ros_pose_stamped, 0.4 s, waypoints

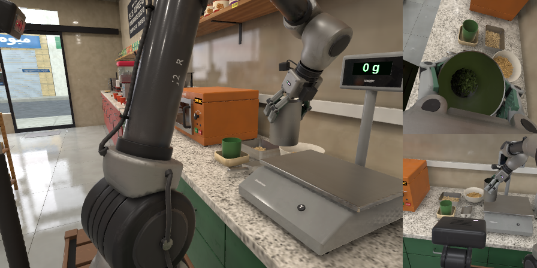R 753 155 1129, 7 57 -82, 99 -13 0, 87. Camera 215 -398 1255, 41 88 -25, 90 -43 -1
pose: {position: {x: 0.7534, y: 0.1547, z: 1.1287}, orientation: {x: -0.716, y: -0.630, z: -0.225, w: 0.198}}
gripper: {position: 0.0875}

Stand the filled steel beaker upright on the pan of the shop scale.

pose: {position: {x: 0.7906, y: 0.0614, z: 1.1170}, orientation: {x: -0.754, y: -0.585, z: -0.235, w: 0.182}}
gripper: {position: 0.0777}
